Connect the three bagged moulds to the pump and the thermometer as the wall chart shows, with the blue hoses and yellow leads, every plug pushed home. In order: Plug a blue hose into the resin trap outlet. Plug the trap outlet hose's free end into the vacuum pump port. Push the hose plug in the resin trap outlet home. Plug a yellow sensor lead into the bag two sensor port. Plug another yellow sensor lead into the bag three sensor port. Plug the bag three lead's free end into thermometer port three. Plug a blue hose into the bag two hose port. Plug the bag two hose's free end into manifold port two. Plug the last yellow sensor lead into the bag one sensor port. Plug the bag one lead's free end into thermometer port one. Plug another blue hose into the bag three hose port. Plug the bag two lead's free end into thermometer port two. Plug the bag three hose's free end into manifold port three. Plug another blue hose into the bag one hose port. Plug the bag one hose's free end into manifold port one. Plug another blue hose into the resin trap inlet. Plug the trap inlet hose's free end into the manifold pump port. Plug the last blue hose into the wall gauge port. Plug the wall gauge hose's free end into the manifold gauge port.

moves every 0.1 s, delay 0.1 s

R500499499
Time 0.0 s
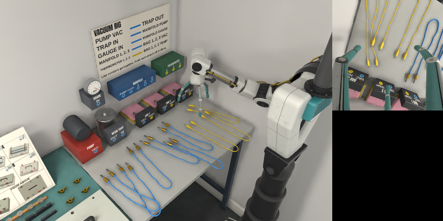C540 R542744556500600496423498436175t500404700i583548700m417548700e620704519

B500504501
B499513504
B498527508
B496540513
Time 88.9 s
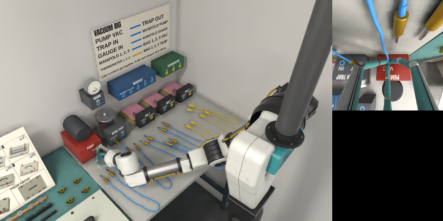C540 R422763478439554558421456458005t500492700i508505700m492505700e554716440

Rt500510496i486492494m514492494
Rt500511496i484491493m515491493
Rt500512495i483490492m517490492
R501500498t500513495i482489492m518489492
R502500497i480488491m519489491
Rt500514494i479488490m520488490
Rt500515494i478487490m521487490
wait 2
R502501496
hold
R503501496
hold
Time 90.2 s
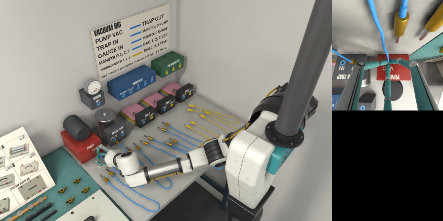C540 R422763478439553559421456458003t500495698i508505700m493505699e554716440

R502501496t500512495i480487490m518488491
Rt500509497i485489493m514491494
Rt500510496i484488492m515490493
Rt500511495i483487491m517489492
Rt500509496i485488492m514491493
Rt500499499i496494496m504497497
Rt500489501i508501499m493503500
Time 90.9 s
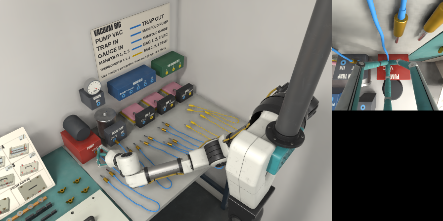C540 R422762477439553559421456458000t500496698i504506699m495504698e554716440

Rt500485502i512504500m489506501
Rt500486503i513505502m490506502
Rt500494501
Rt500499500i502501500
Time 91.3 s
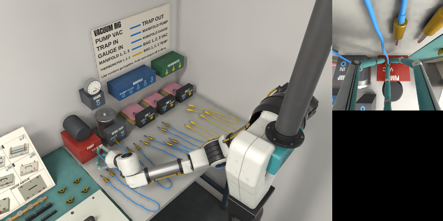C540 R423764477439554558421456458023t500481699i515509699m485509699e555716440

Rt500501500i499500500
hold
R499499501
R497499502
R496499504
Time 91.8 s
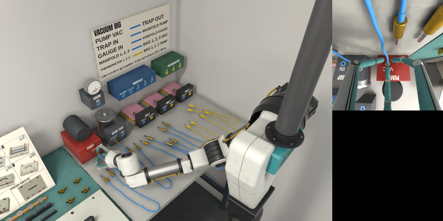C540 R422763477439554558421456458025t500481700i516510699m484509700e555716440

R494499504
R494500505
R495500504
R496500503
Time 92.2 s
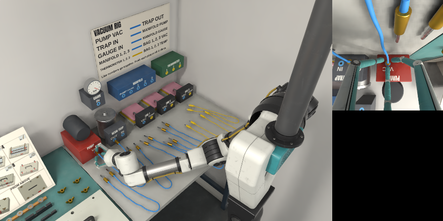C540 R421763479439554558421456458025t500481700i516510699m484509700e553715440

hold
hold
hold
Rt500503500i498498500m503498500
Rt500506500i496497500m505497500
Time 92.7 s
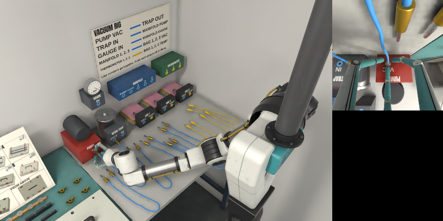C540 R420764480439554558421456458025t500481700i516510699m484509700e552714440

Rt500506500
Rt500506500i496498500m505497500
R500499499t500505500i496498500m500500499
Rt500502499i498499499m503498499
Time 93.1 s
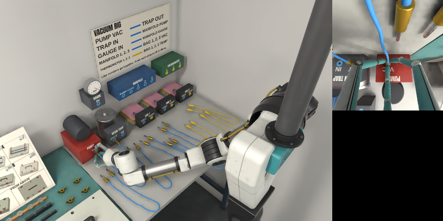C540 R420764480439554558421456458015t500488700i513507700m487507700e552714440

Rt500507497i491495496m511494496
Rt500512495i485491493m518490493
Rm516491494
hold
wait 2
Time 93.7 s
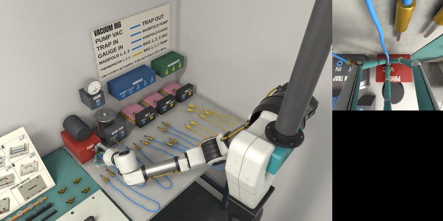C540 R420764480439554558421456458012t500489699i511507699m489507699e552714440

R501499498
R501499497
hold
R501499497t500512495i484490493m517490493
Rt500514495i482488492m519489492
Rt500515494i480487491m521488491
hold
hold
hold
R502499496
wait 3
